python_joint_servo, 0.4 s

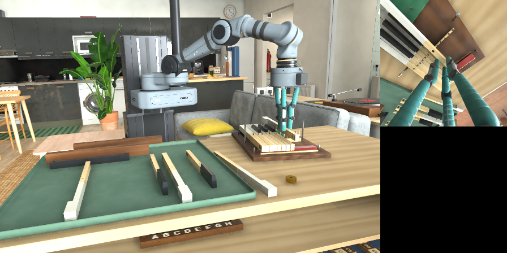R joints -20 -5 59 48 -25 87 21, 658 264 87, 0 0 -100, 37 93 0, 20. Torso joints 720. Base. Camera 1389 -418 303, -89 40 -21, 42 91 -4
arm.servo_j([-0.348, -0.089, 1.027, 0.839, -0.441, 1.516, 0.371])
arm.gripper.move(0.020)
torso.move(0.720)
base.move(0.000, 0.000, 0.000)

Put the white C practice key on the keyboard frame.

arm.servo_j([-0.347, -0.088, 1.039, 0.834, -0.437, 1.507, 0.373])
arm.gripper.move(0.011)
